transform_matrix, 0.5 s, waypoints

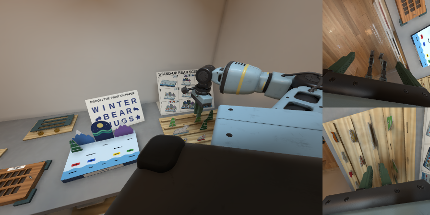R 181 -625 152, 1 1 -100, 65 -76 0, 20. L 494 124 331, 0 0 -100, 0 -100 0, 110. Base. Head -63 34. Camera 119 -79 537, 37 -74 -56, -89 -45 0
right matrix: 0.759 0.651 0.012 0.181 0.651 -0.759 0.009 -0.625 0.015 0.001 -1.000 0.152; gripper: 0.020
left matrix: 1.000 0.000 0.001 0.494 0.000 -1.000 -0.002 0.124 0.001 0.002 -1.000 0.331; gripper: 0.110
base: 0.000 0.000 0.000
head: -1.107 0.594

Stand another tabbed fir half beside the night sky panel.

right matrix: 0.766 0.643 0.014 0.134 0.643 -0.766 0.007 -0.664 0.015 0.004 -1.000 0.125
left matrix: 1.000 0.000 0.002 0.494 0.000 -1.000 -0.001 0.125 0.002 0.001 -1.000 0.331
